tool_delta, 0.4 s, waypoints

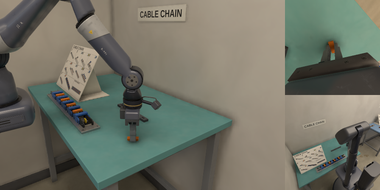R -32 397 667, 0 100 0, -2 0 -100, 15. Base. Camera 414, 0 33 94, 100 -1 0

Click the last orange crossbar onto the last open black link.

R496499458500500498485
